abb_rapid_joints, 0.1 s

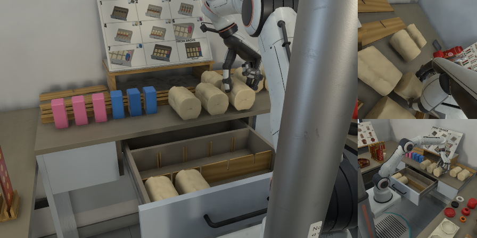R joints 11 37 63 -61 106 42, 658 -207 199, -26 20 -95, 0 -98 -20, 58, tips 21 23 177, 34 103 178, 9 104 179, -14 58 92, -31 56 83. Torso joints 390. Base. Camera -231 335 583, 85 -30 -44, -34 -94 -1
MoveAbsJ [11.3,36.9,63.3,-61.2,106.1,41.8], vmax, fine, tool0;
g_MoveTo 58.4;
Set_thumb [21.4,23.5,177.0];
Set_index [33.7,102.8,178.4];
Set_middle [9.5,103.5,178.9];
Set_ring [-13.9,57.6,92.1];
Set_little [-30.5,55.6,83.4];
Set_torso [390.1];
Set_base [0.0,0.0,0.0];

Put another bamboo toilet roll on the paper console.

MoveAbsJ [11.3,37.0,63.8,-60.9,105.4,42.3], vmax, fine, tool0;
g_MoveTo 43.0;
Set_thumb [21.0,28.9,176.0];
Set_index [33.2,100.1,177.7];
Set_middle [9.3,100.9,178.3];
Set_little [-30.3,55.6,83.5];
Set_base [-0.2,0.0,0.0];
